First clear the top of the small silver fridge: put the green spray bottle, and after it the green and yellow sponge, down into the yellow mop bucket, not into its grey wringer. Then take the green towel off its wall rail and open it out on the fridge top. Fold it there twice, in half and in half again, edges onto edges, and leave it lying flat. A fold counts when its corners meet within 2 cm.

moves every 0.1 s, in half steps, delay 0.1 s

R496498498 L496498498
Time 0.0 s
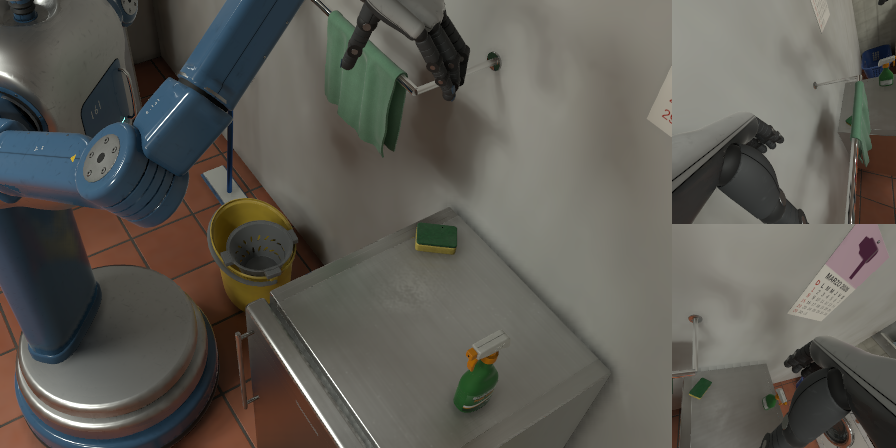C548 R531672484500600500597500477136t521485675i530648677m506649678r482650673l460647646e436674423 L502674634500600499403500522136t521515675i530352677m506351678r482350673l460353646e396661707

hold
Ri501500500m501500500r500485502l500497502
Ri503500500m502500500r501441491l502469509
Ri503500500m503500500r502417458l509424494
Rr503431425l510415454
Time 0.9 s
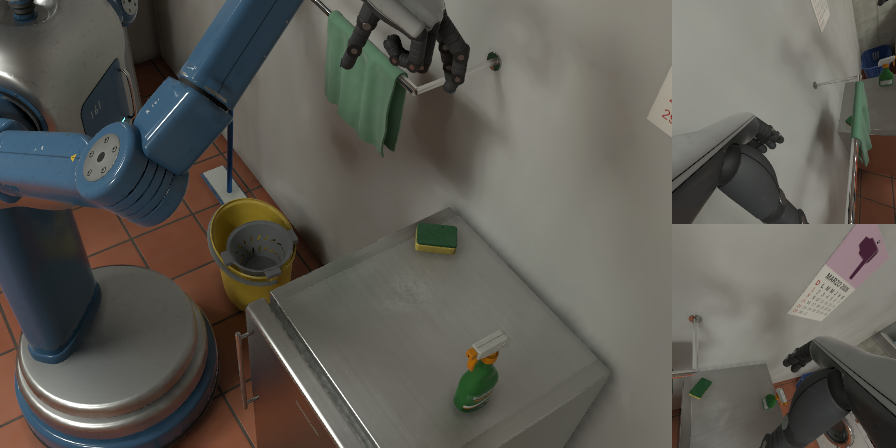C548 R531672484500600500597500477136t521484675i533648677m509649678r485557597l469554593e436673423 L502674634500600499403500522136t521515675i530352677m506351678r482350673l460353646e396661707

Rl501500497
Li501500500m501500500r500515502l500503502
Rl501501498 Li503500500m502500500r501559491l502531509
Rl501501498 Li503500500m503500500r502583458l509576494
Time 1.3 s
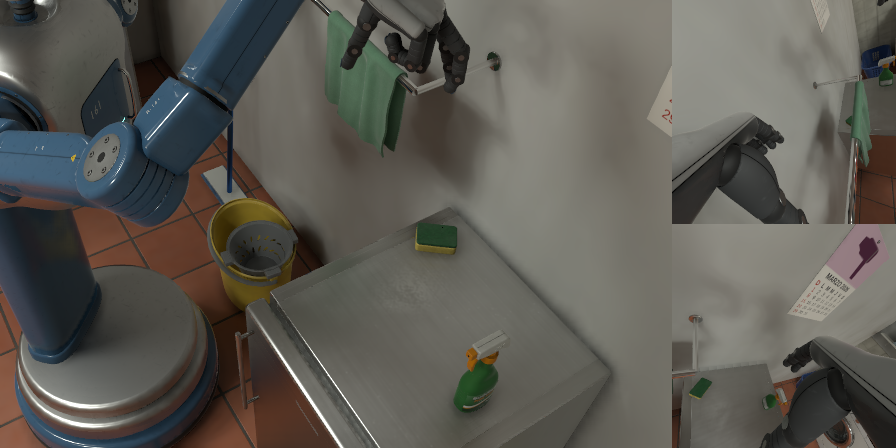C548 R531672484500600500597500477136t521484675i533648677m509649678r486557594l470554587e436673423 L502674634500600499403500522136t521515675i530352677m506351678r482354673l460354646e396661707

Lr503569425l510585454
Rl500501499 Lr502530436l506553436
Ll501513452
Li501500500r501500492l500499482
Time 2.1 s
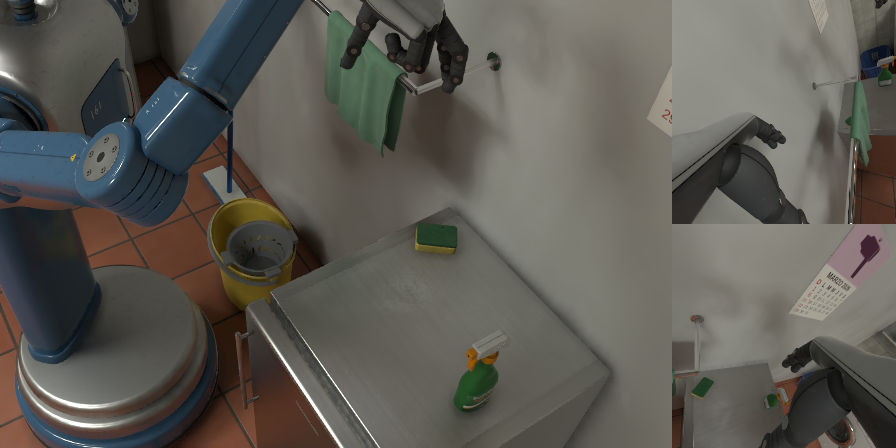C548 R530673485499600502597501477136t521487676i534642678m509647678r486557594l470555585e436673423 L501673633502600500403502524136t521513676i533358678m509353678r486443594l470445585e396661707

R457532563528508512500t500510501i500491500m500490500 L438448456512518482500t500490500i500509499m500510500
R452538574532508514500t500510500i500490500m500489500 L428438448514522478500t500490500i500510500m500511500
R450542578533508515500t500510500i500490500m500489500 L427438447514524478500t500490500i500510500m500511500
R449542579534506517500t500509500i500496500m500489500 L428438448514524478500t500490500i500510500m500511500
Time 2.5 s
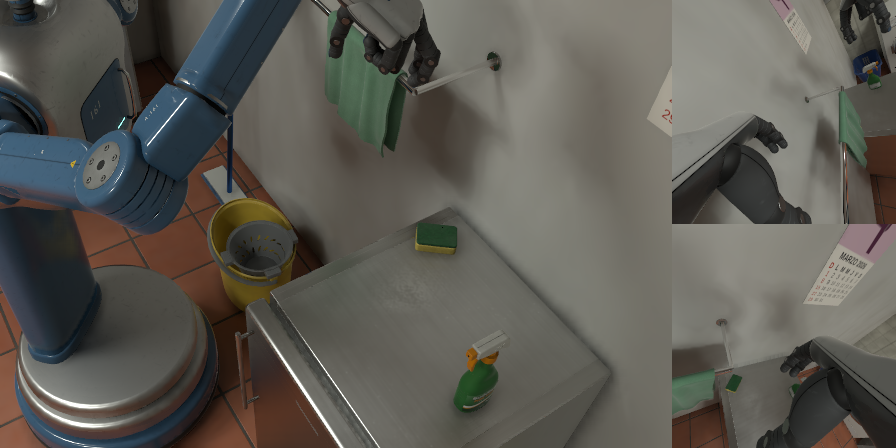C548 R522679500493598520596513473110t522500677i534629678m509633678r486557594l470555585e436675421 L489662625516598508408512537110t522501677i533371678m509367678r486443594l470444585e390659706

R447542577534508520500t500508500i500496500m500495500 L429440450512524479500t500489500i500510500m500510500
R444540573534508523500t500502500i500497500m500496500 L428440448511524477500t500490500i500510500m500510500
R438536567530510525500t500502500 L428440448511524477500t500490500i500511500m500510500
R433530561529510526500t500498500i500501500m500499500 L427440449514524478500t500490500i500511500m500511500
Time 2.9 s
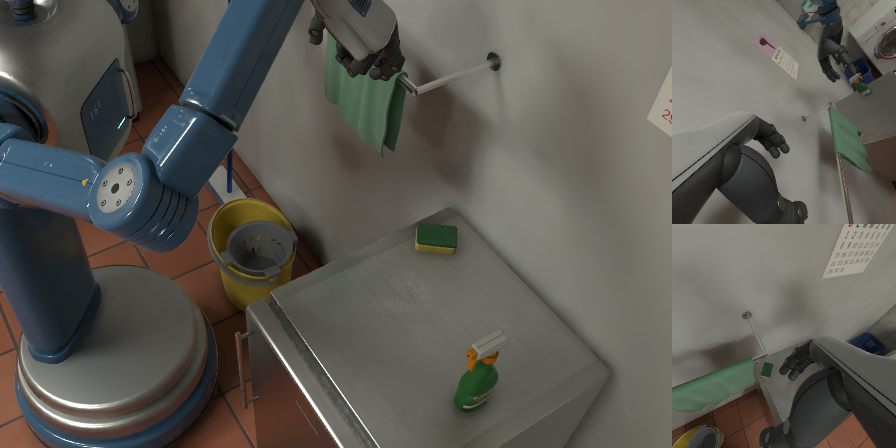C548 R511688517483589543591531473095t522508677i534624678m509625678r486557594l470555585e439684420 L477650615534593513419523553084t522487677i533384678m509381678r486443594l470444585e384657705

R432526556527510527500t500506500i500498500m500497500r500501498l500500498 L427440449514524478500t500490500i500511500m500511500
R430524553527510530500t500499500i500499500m500499500r499500500l500500499 L427440449512524479500t500490500i500505500m500511500
R430526550525510531500t500502500i500499500l501500500 L427440449512524479500t500491500i500504500m500505500
R428524547522510531500t500505500i500497500m500497500r500500499l501500500e507534493 L430442452512524479500t500497500m500504500
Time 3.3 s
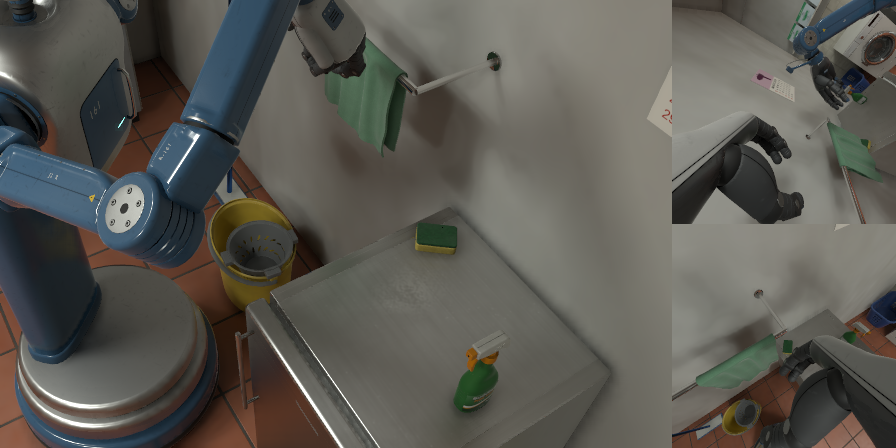C548 R497693530472575560581552473092t522509677i533622678m509623678r486557593l470556584e441691418 L463638605551585515433529568058t522475677i533395678m509395678r486443594l470444585e378654703

R426522544521510532500t500499499i500501500m500501500r500500501l500500501e504530492 L432444453512522479500t500497500
R424520538517510534500t500499500i500499500m501500500 L441452459510520483500t500496499i500503499m500504499r500500499l500500499
R422518532516510535500t500498500i500502500m500502500r500500501 L452462468508516487500t500499500i501500500m501500500r499500500
R423514526513510535500m500501500 L473476480504510492500t500499500i500499500m500499500
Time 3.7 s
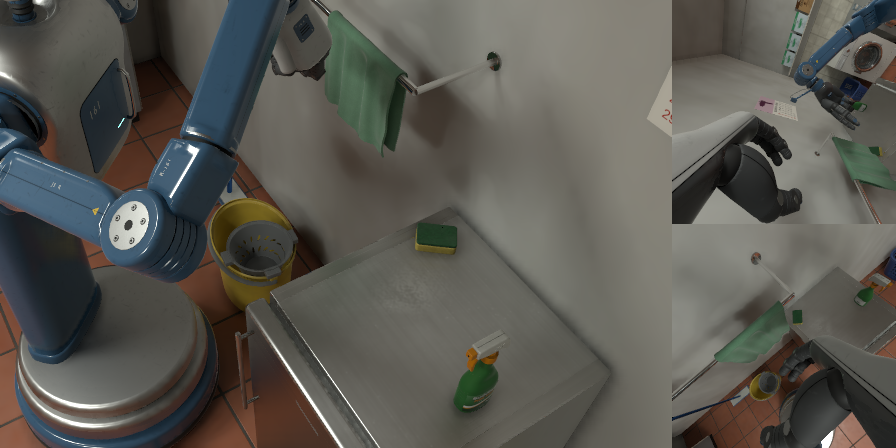C548 R482697540463559572565572475091t521510677i534622678m509622678r486557594l469555585e442697416 L451627596565575514448530580050t522470676i533398677m509398677r486443593l470444585e374651700

R422514522511510536500 L487490489t500501500r500500501
R422510519511508536500 Ll501500500
R424506518511508536500e496524488
R433492516511508536500e499522491
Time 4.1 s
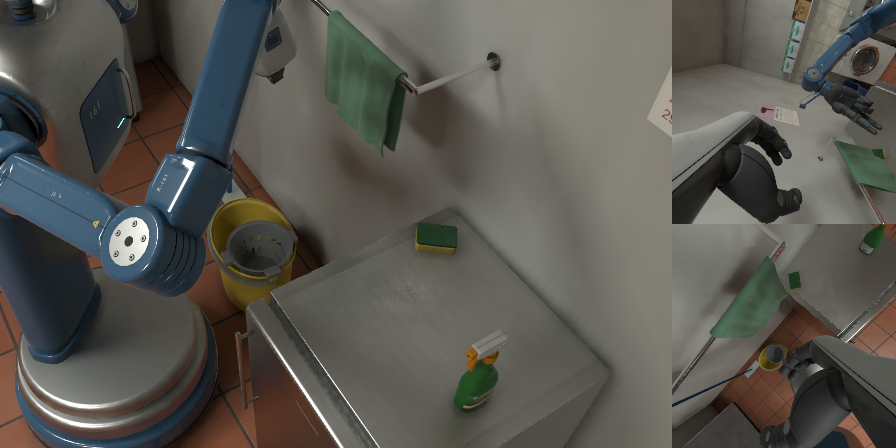C548 R466699546457542580544587478092t522510677i534623678m509623678r486557594l469555585e441702414 L449625595567573513451531582052t522470676i533397678m509397678r486443594l470444584e373650699

R442474515515508534500e506532498
R455454513517508534500
R465438510521506532500
R477424509522506531500
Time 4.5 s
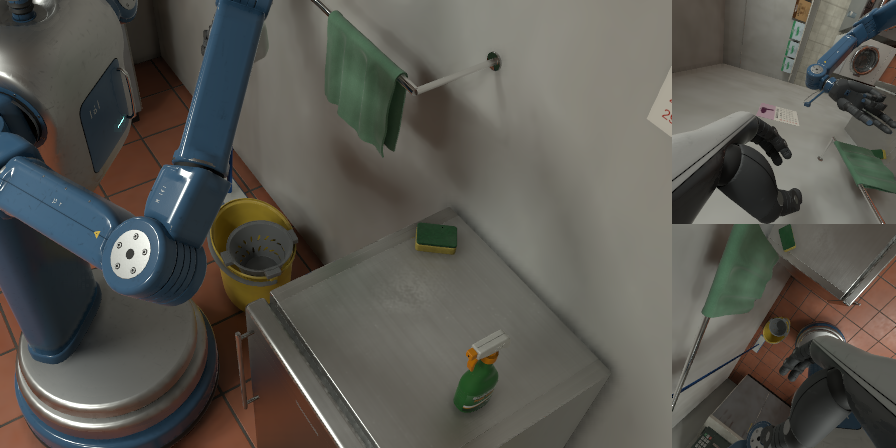C548 R455692550455523587520597485092t522510677i533623678m509623678r486557594l469555585e441706412 L449625595567574512451531581052t522470676i533397678m509397678r486443594l470444584e373650699

R481416508524508530500
R483414510524508530500
R481416508523508528500
R485428506520506525500
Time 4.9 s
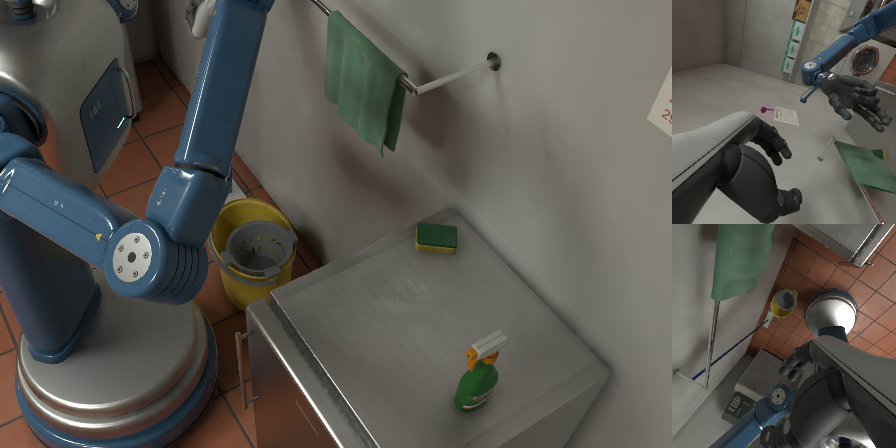C548 R452675552459501591499600499092t522510677i533623678m509623678r486557594l469555585e442707413 L449625595567574512451531581052t522470676i533397678m509397678r486443594l470444584e373650699

R488444504516504518500 L496496498
R492466503511502512500
hold
R498496497
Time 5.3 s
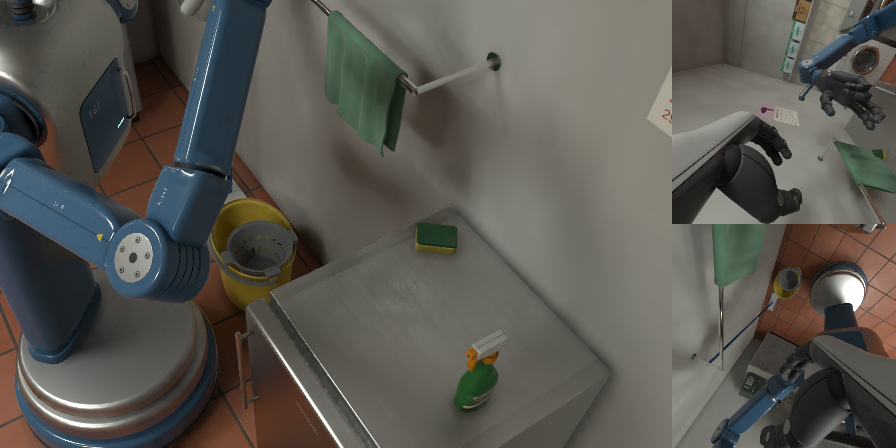C548 R450664554462488592488599508092t522510677i533623678m509623678r486557594l469555585e443708413 L449625595567574512451531581052t522470676i533397678m509397678r486443594l470444584e373650699

hold
hold
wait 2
R493496497 L492496496
hold
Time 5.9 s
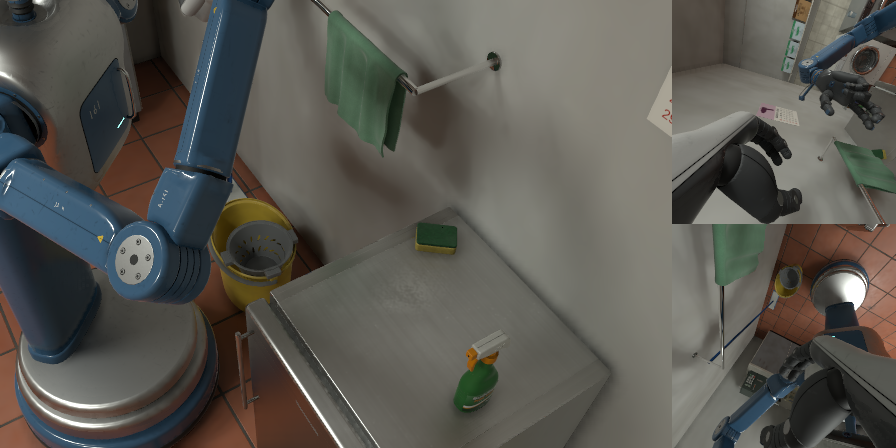C548 R450664554462487592488599509092t522510677i533623678m509623678r486557594l469555585e443708413 L449625595567574512451531581052t522470676i533397678m509397678r486443594l470444584e373650699

hold
hold
R496498498
hold
R496502498 L496502498
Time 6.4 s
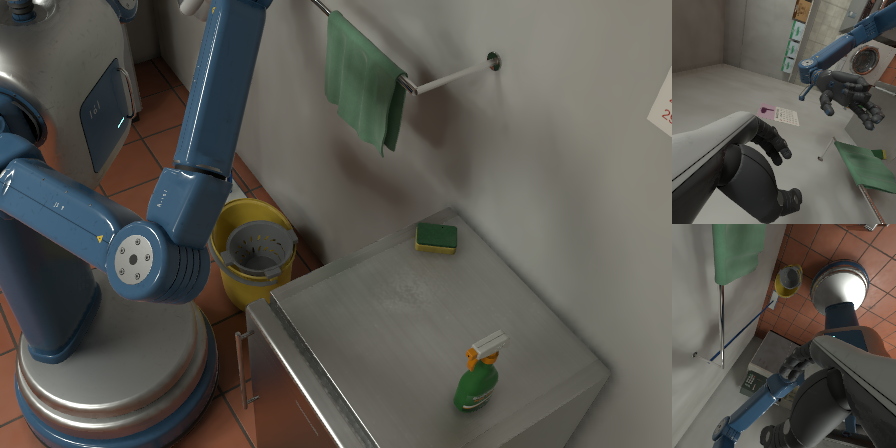C548 R450664553462487592488599509092t522510677i533623678m509623678r486557594l469555585e442708413 L449624594567574512451531581052t522470676i533397678m509397678r486443594l470444584e373650699

R496510498e498510497 L496510498e504512499
R496522498e498522497 L496522498e504524499
R496532498e499536498 L496532498e504536499
R496540498e500546500 L496540498e503540500
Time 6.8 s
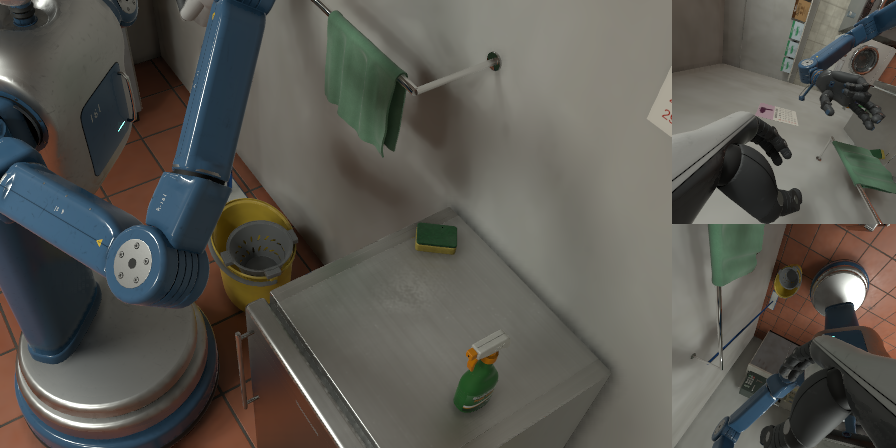C548 R450668553462487592488599508092t522510677i533623678m509623678r486557594l469555585e442710413 L449628594567574512451531581052t522470676i533397678m509397678r486443594l470444584e373652699

R496552498e500552497 L496550498e504546502
R496550498e500552497 L496550498e504546502
R498548497e499550498 L495548496e504546502
R498542497e500548500 L495544496e502544499
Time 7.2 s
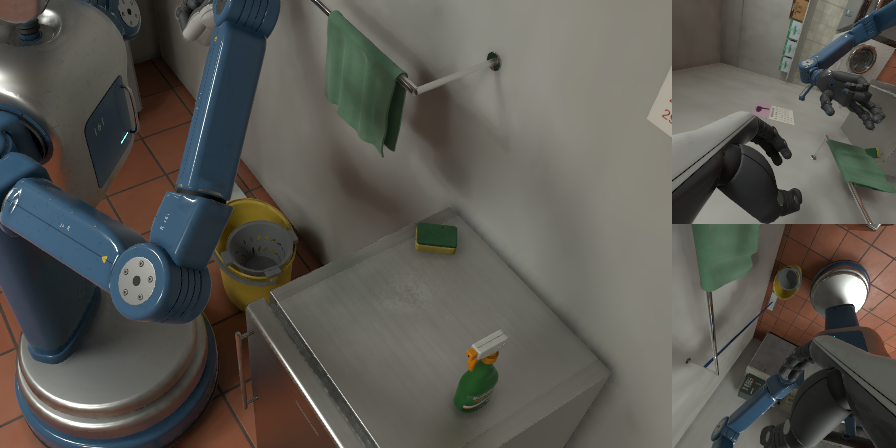C548 R450678553462487592488599509092t522510677i533623678m509623678r486557594l469555585e442720412 L449638594567574512451531581052t522470676i533397678m509397678r486443594l470444584e373662700

R496544498e501548502 L496542498e502544499
R496542498e501548502 L496542498e502544499
R497544500e500548500 L496544498e503544500
R499542498e500546500 L496542498e503542498
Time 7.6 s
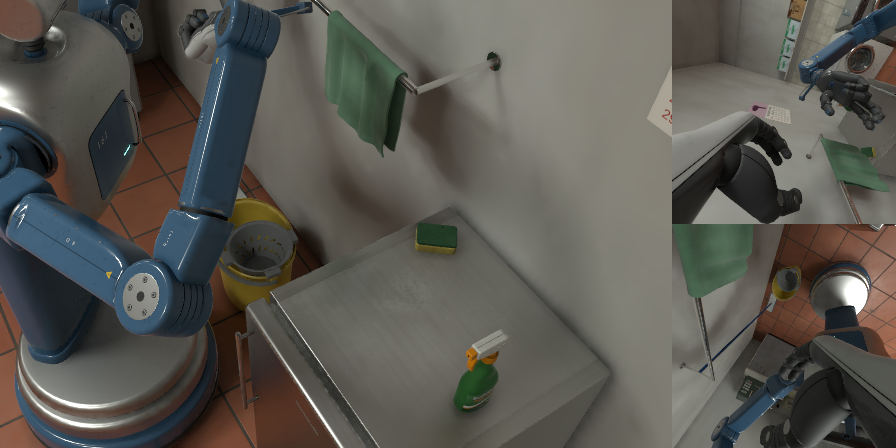C548 R450687553462487592488599509092t522510677i533623678m509623678r486557594l469555585e442729412 L449648594567574512451531581052t522470676i533397678m509397678r486443594l470444584e373671700

R496542498e500546500 L496540498e503542498
R496542498e500548500 L496542498e502544499
R496544498e501548502 L496544498e503544500
R496542498e500548500 L496544498e503542500
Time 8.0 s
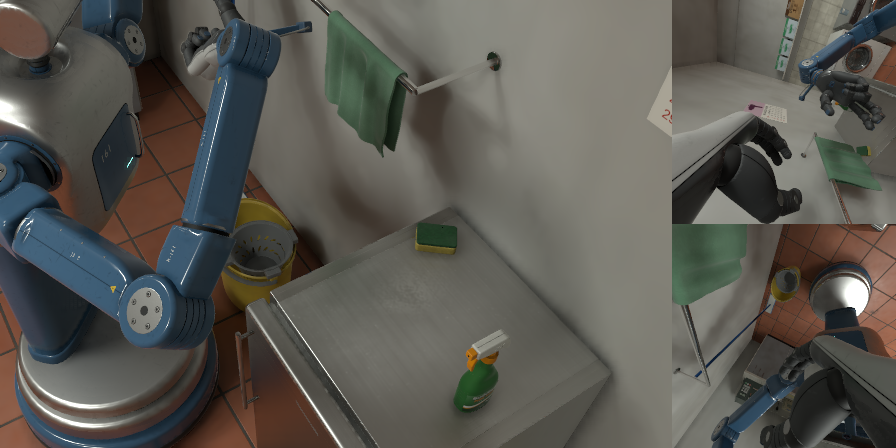C548 R450696553462487592488599509092t522510677i533623678m509623678r486557594l469555585e442738412 L449657594567574512451531581052t522470676i533397678m509397678r486443594l470444584e373680700

R496538498e500544500 L496538498e503540498
R498540497e500546500 L496540498e503542498
R498542497e501546502 L496540498e503542498
R497544500e500548500 L498544497e502544499
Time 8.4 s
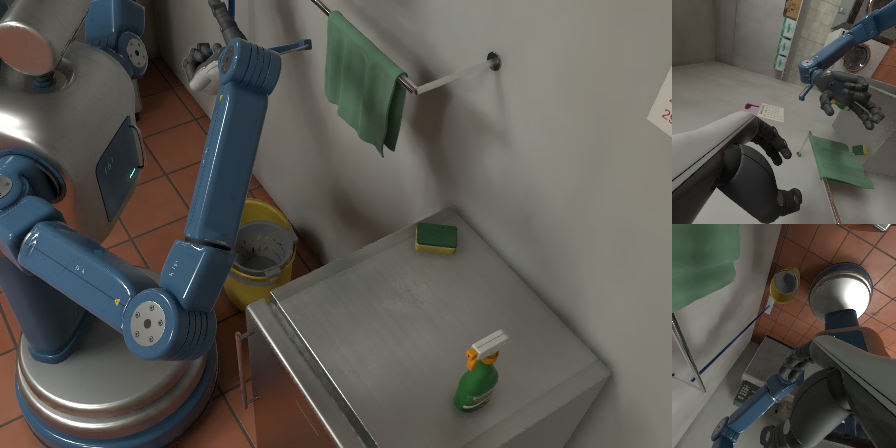C548 R450705553462487592488599509092t522510677i533623678m509623678r486557594l469555585e442747412 L448666594567574512451531581052t522470676i533397678m509397678r486443594l470444584e373689700

R497544500e500548500 L498544497e502544499
R496542498e501548502 L496542498e502544499
R496534498e501542502 L496534498e502540496
R496524498e502532503 L496524498e501530494
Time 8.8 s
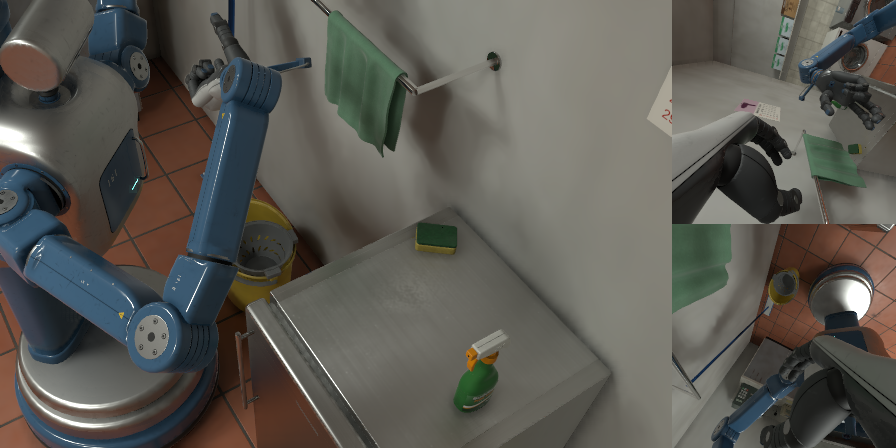C548 R450714553462487592488599509092t522510677i533623678m509623678r486557594l469555585e442756412 L449675594567574512451531581052t522470676i533397678m509397678r486443594l470444584e373698700

R497512500 Le502516496
L496502498
hold
hold
hold
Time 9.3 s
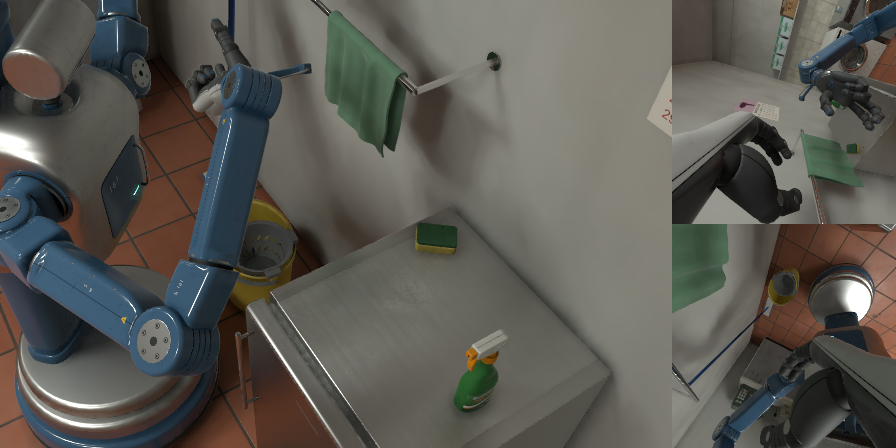C548 R450716553462487592488599509092t522510677i533623678m509623678r486557594l469555585e442760413 L449677594567574512451531581052t522470676i533397678m509397678r486443594l470444584e373702699

R498496497 L496502501
R496478495505500506500 L489518513498506497500
R494458492508502514500 L481536528493514493500
R495444494512502521500 L474554543489520491500e525604573
R495438494514502522500 L473562552489522491500
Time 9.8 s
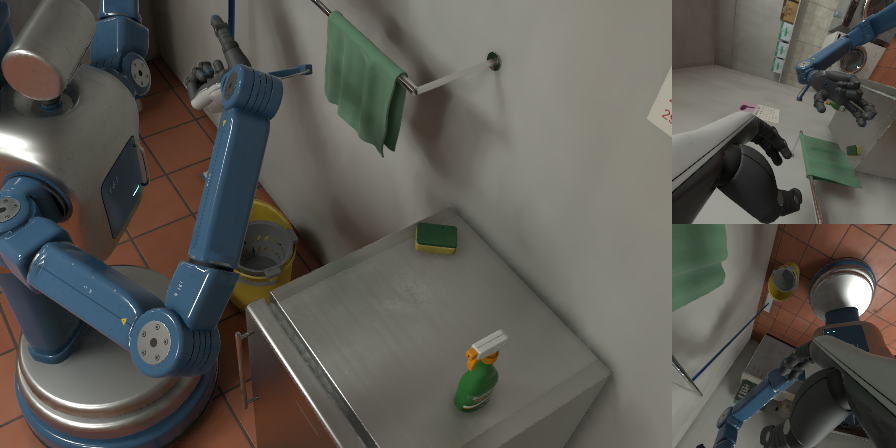C548 R450712552463483591483598511092t522510677i534623678m509623678r486557594l469555585e442760413 L447681596569572508455533583052t522470676i533397678m509397678r486443594l470444584e375709704

R496436491515502524500 L474564549489522491500
R496436488515502524500 L476560545490520493500
R498440487515502524500 L475558540490520493500
R495440486514502522500e499500498 L475558540491520494500
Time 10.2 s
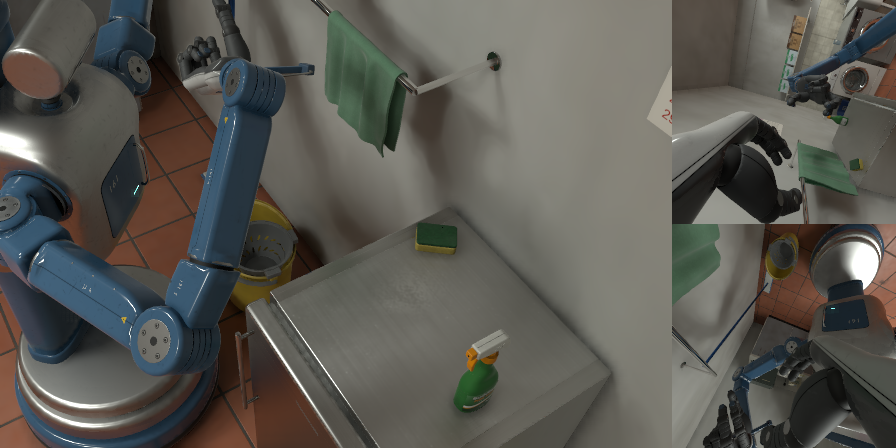C548 R449699551469470590468592520092t522510677i533623678m509623678r486557594l469555585e443760413 L443693606574566491471544585052t522470676i533397678m509397678r486443594l470444584e385736719

R493442487514502522500 L475558540493520493500
R493442487514502522500 L478556541493520493500
R495444486514500522500 L476556539493520493500
R498442484514500522500 L478556541492520496500e590630482
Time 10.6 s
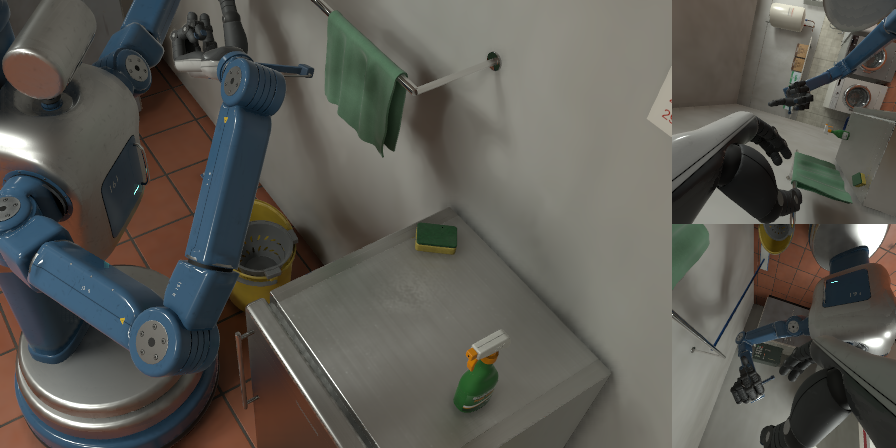C548 R449686549477458588454584528092t522510677i533623678m509623678r486557594l469555585e442760413 L438705613576560475487552585052t522470676i533397678m509397678r486443594l470444584e403765724

R500440483514500522500 L479558542492520496500e577630474
R498438480514500522500 L479562542492520496500e561634468
R496436478513498525500 L480568547492522496500e544640461
R498436474513496528500 L481574548492522496500e527646456
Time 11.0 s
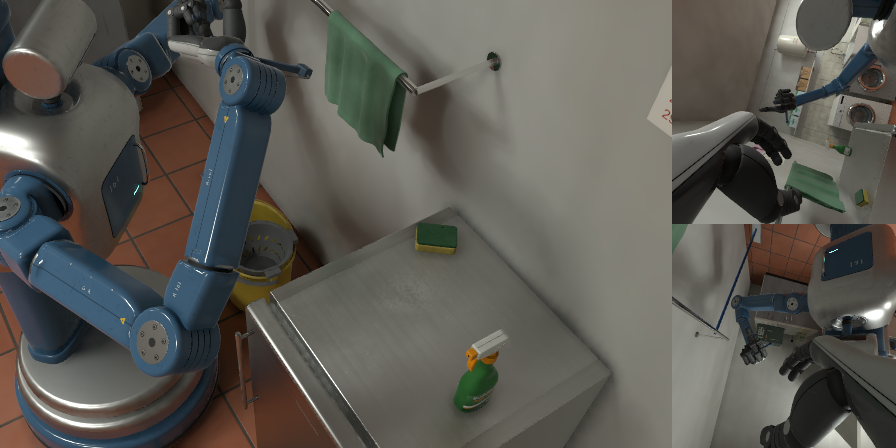C548 R450674546485448584441573535092t522510677i533623678m509623678r486557594l469555585e442759413 L435717621575552459503558581052t522470676i533397678m509397678r486443594l470444584e420793718

R502432472514496529500 L488578548490522497500e504652450
R502428469515496531500 L496584545490522500500e492652441
R503428466515498531500 L505592541491522504500e497644428
R506430461516498533500 L517596534491520511500
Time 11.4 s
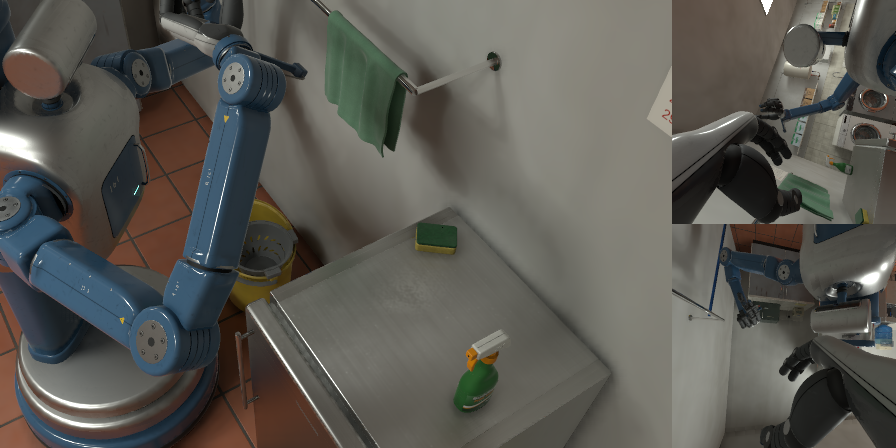C548 R451660540495439579427556538092t522510677i534623678m509623678r486557594l469555585e442758413 L432733630570545444519565574052t522470676i533397678m509397678r486443594l470444584e424825707

R514438455517498534500 L534598523494516519500
R525456445517496537500 L552594507497510527500
R533476437517498537500 L564584496501506532500
R543500427516500535500 L572570483503500535500
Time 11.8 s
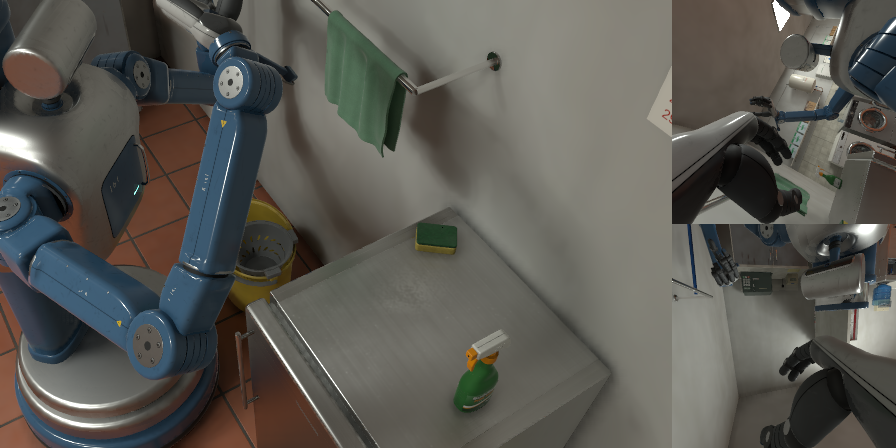C548 R455647532510432573415532541092t522510677i533623678m509623678r486557594l469555585e441759412 L438753634558546433520572567052t522470676i533397678m509397678r486443594l470444584e425851690

R551518421516500535500 L572556477505494534500
R556528417514500537500 L561540476507492527500
R557532419514500537500 L549526479505492521500
R556530420514502537500 L542518482506492518500
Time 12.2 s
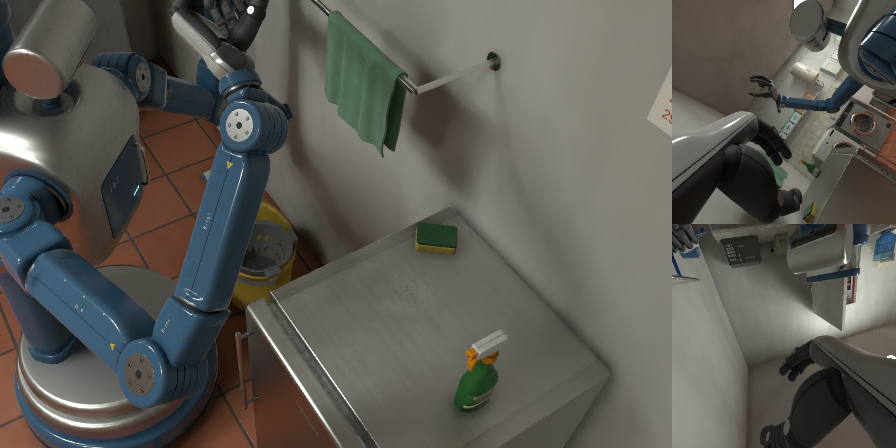C548 R465648518525430567410508543092t522510677i533623678m509623678r486557594l469555585e436771404 L451765631547558433505574567052t522470676i533397678m509397678r486443594l470444584e419858686

R556530420514502537500 L546520479507490520500
R557530419513500538500e460546465 L561528471508490524500
R559530418513500538500e458536466 L576536465508488529500
R559530418511502536500e457532467 L586546462512486531500e481466538
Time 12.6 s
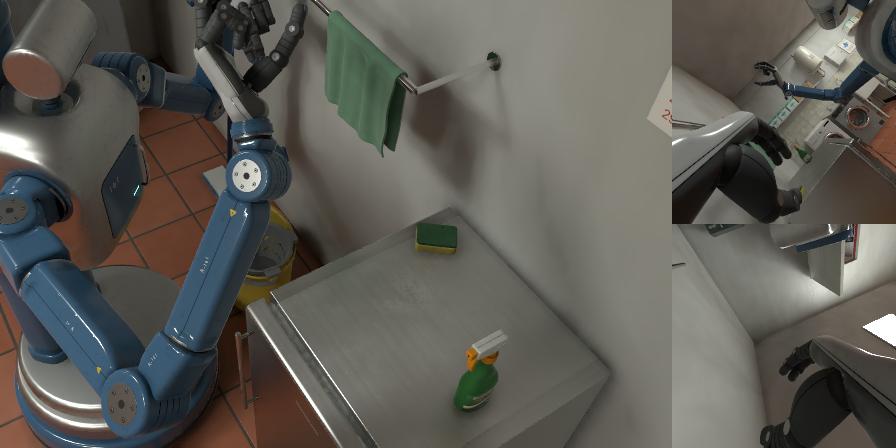C548 R480656500546435560413477543092t522510677i533623678m509623678r486557594l469555585e428782397 L463772626538569438489570571052t522470676i533397678m509397678r486443594l470444584e416856689

R557532419513502535500e458532469 L588550461514484529500e486456542
R552536418514502537500e458534473 L587554464516484525500
R547542419514500537500e457540474 L586558465518484522500
R541550421516500535500e451542474 L584562466522484516500
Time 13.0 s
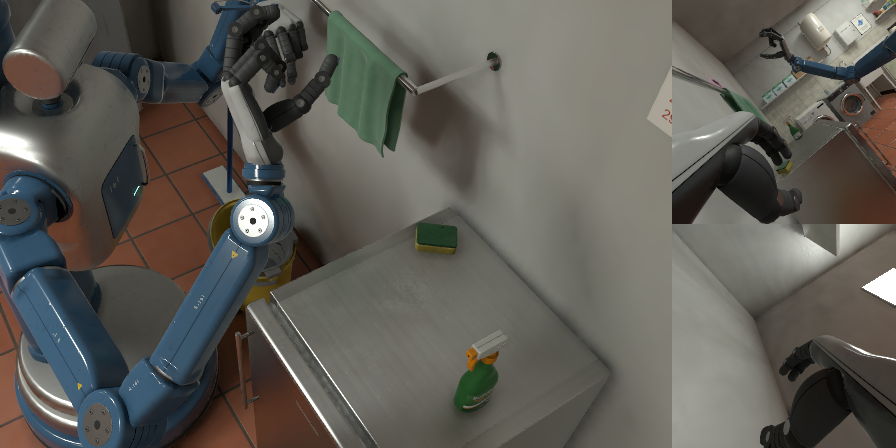C548 R493663483563445555422451540092t522510677i533623678m509623678r486557594l469555585e419788390 L480783619525581448468558575052t522470676i533397678m509397678r486443594l470444584e414847698

R537556424517500534500 L581568469527484513500
R532560425517500534500 L576572472529486506500
R529562427517500534500 L571574476533488501500
R530562429517500534500 L564578479536488496500
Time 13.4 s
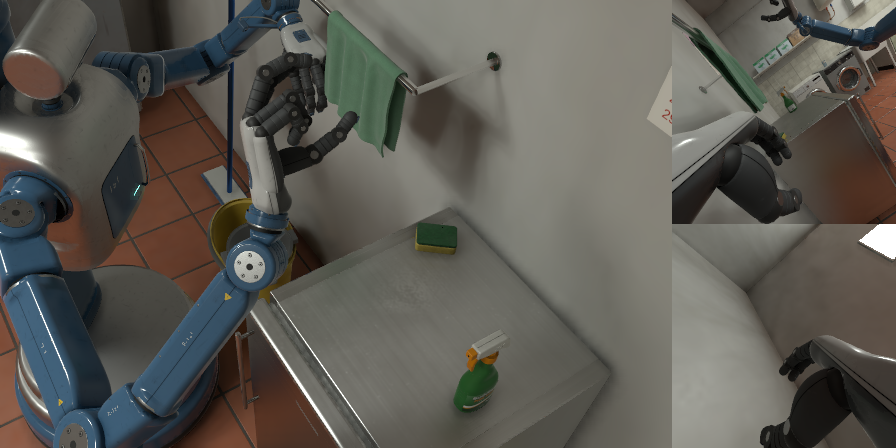C548 R501673469573455550435432533092t522510677i533623678m509623678r486557594l469555585e408796385 L495796613518591463456542580052t522470676i533397678m509397678r486443594l470444584e417833706

R530560429519500533500 L558576481537488493500
R528558430519500533500 L553572484533490491500
R527558431516500533500 L548566488530492491500e536456501
R527558431516500533500 L537552490526494491500
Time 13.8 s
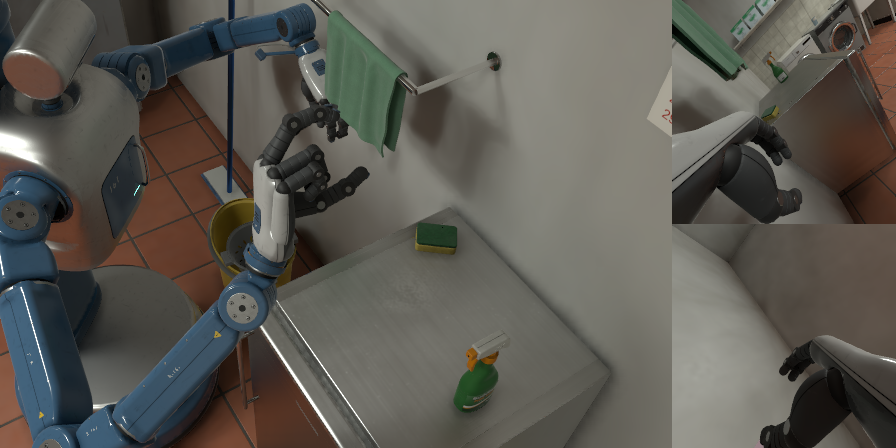C548 R510689452583469546456412521092t522510677i533623678m509623678r486557594l469555585e398803381 L509815610520598491450518585052t522470676i533397678m509397678r486443594l470444584e422817712

R528560430517500534500 L529536492518496494500
R527566431517502534500 L515518497509498496500
R522566432519502533500 L506504501
R513568436521502532500
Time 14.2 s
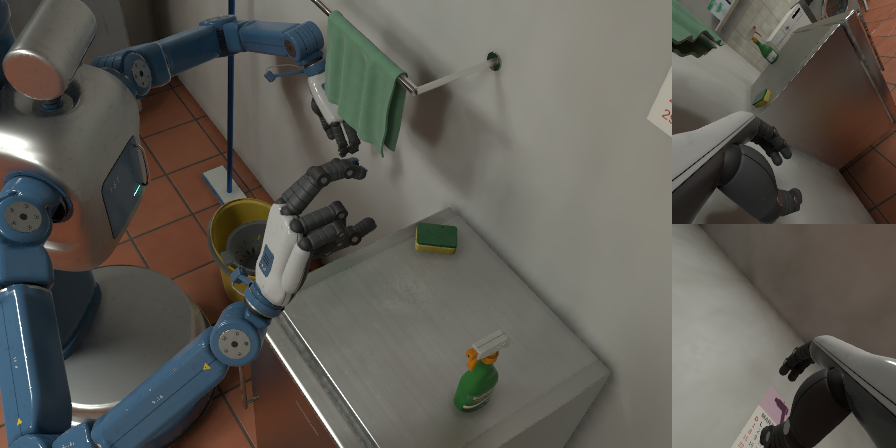C548 R516703438589485544479403509092t522510677i533623678m509623678r486557594l469555585e386805377 L516824608522597505449507585052t522470676i533397678m509397678r486443594l470444584e428815710

R508570440522502534500
R503574443522504534500
R500574446521504532500
R500574448521506532500
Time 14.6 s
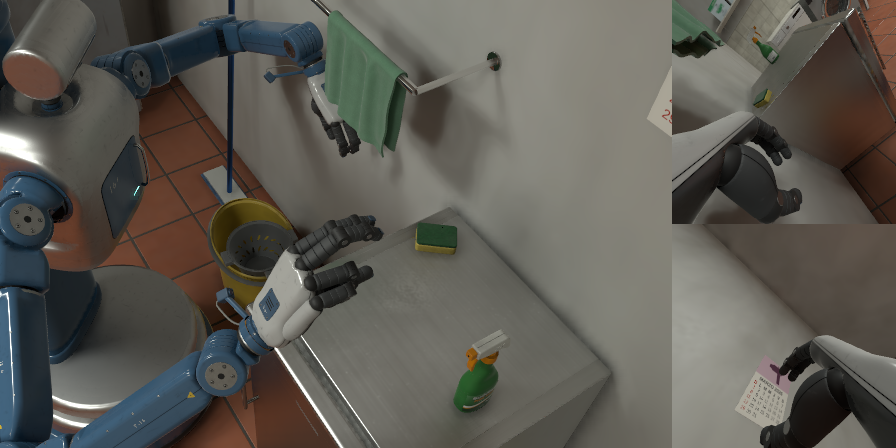C548 R519718425591499542502400494092t522510677i533623678m509623678r486557594l469555585e376810376 L516824609523597505449508585052t522470676i533397678m509397678r486443594l470444584e428815710

R501570447522506531500 L498498501
R500572448523504532500
R501572447523504532500
R503572449521504532500
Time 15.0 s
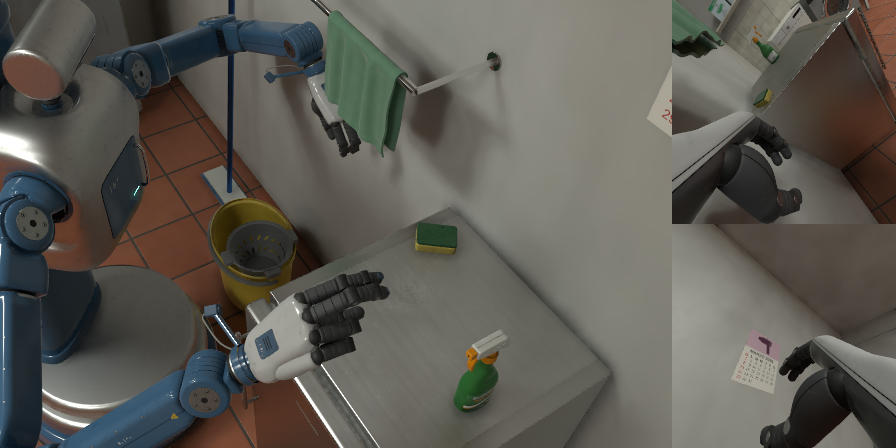C548 R519734414591512540523405477092t522510677i533623678m509623678r486557594l469555585e368816376 L516824609523597505449508585052t522470676i533397678m509397678r486443594l470444584e428815710

R509574454521504532500
R516572464522506531500
R525576477525508531500
R536574491524510530500
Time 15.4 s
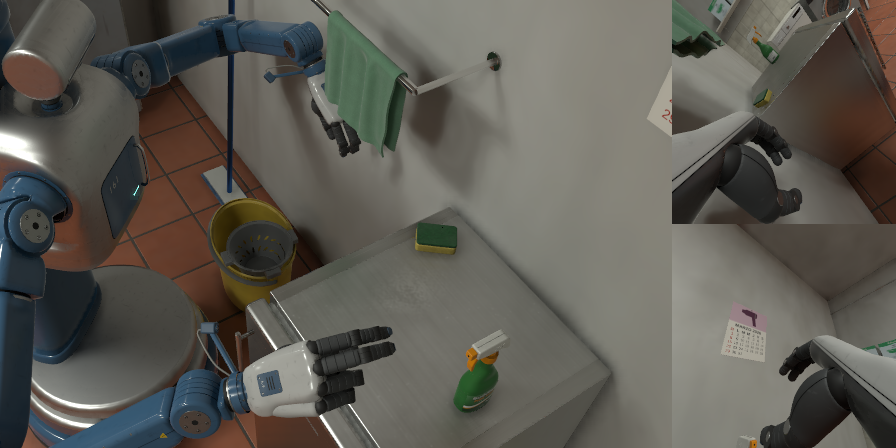C548 R521750404587525541542418461092t522510677i533623678m509623678r486557594l469555585e362818376 L516824609523597505449508585052t522470676i533397678m509397678r486443594l470444584e428815710

R542572504524510530500
R548570512524512527500
R551570515524512527500
R551570515524512527500
